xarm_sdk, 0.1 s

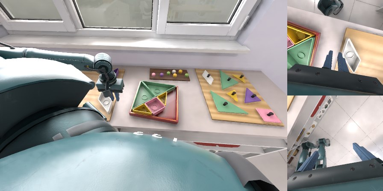R 287 -385 310, 0 0 -100, 0 -100 0, 110. L 253 382 95, 0 0 -100, -58 81 0, 17. Base. Head 40 50. Camera 88 49 524, 49 41 -77, 64 -77 0
right.set_servo_cartesian([287.4, -385.4, 310.3, -180.0, 0.0, 0.0])
right.set_gripper_position(850)
left.set_servo_cartesian([253.5, 382.1, 95.0, -179.8, 0.2, -144.3])
left.set_gripper_position(131)
base.move(0.0, 0.0, 0.0)
head.move(39.9, 50.0)

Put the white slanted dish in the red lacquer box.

right.set_servo_cartesian([287.4, -385.2, 309.6, -180.0, 0.0, 0.0])
left.set_servo_cartesian([235.0, 397.3, 85.6, -180.0, 0.0, -144.2])
